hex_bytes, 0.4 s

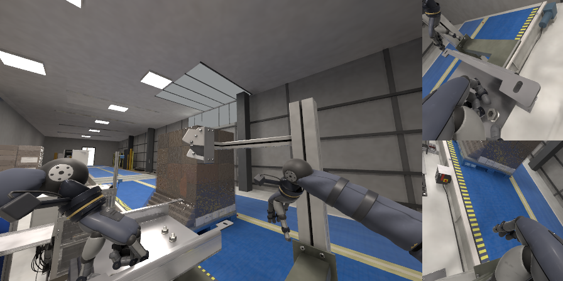R 228 231 510, 0 100 0, 0 0 100, 96, tips 15 -12 123, 21 106 124, 4 106 125, -13 107 122, -28 104 102. L -181 230 291, 0 100 0, -97 0 -24, 21, tips 16 -22 107, 17 -72 107, 6 -43 74, -10 -40 66, -22 -39 60. Camera 1626, 0 -13 99, 100 0 0

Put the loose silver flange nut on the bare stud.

8008008008008008000008008008008008008008008008008008008008008008008067FC7FD800800800E0D8057D28008108547FD800800800800800800800800800
